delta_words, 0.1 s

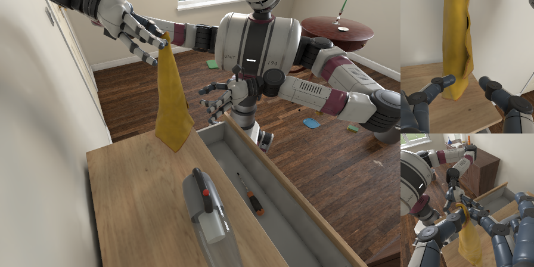R -99 209 528, 88 47 -5, -6 0 -100, 0, tips 0 -7 145, 23 78 145, 0 7 149, -23 77 145. L 13 418 570, -98 18 -9, -9 0 100, 35, tips 0 27 145, 23 -103 129, 0 -26 147, -23 -101 131. Camera 826, 0 73 69, 100 0 0

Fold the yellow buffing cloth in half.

R right 0t500529482i500501500m500455465r500501500 L left 4 up 1 ccw 2 open 1t500500500i500500501m500500500r500498499
